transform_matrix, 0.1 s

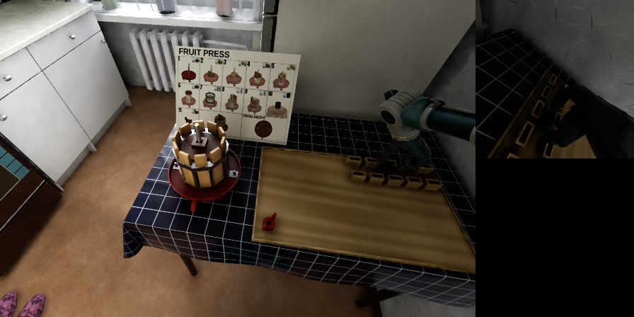R 581 -461 68, 0 7 -100, -14 -99 -7, 54, tips 15 12 125, 24 81 125, 6 81 126, -10 40 66, -22 39 60. Base. Camera 131 -2 597, 65 3 -76, 4 -100 0
matrix: 0.991 -0.137 0.003 0.581 -0.137 -0.988 0.074 -0.461 -0.007 -0.073 -0.997 0.068; gripper: 0.054; thumb: 0.015 0.012 0.125; index: 0.024 0.081 0.125; middle: 0.006 0.081 0.126; ring: -0.010 0.040 0.066; little: -0.022 0.039 0.060
base: 0.000 0.000 0.000

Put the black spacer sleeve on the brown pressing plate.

matrix: 0.991 -0.135 0.003 0.581 -0.135 -0.988 0.072 -0.461 -0.006 -0.072 -0.997 0.066; gripper: 0.050; thumb: 0.015 0.015 0.125; index: 0.024 0.078 0.125; middle: 0.006 0.077 0.126
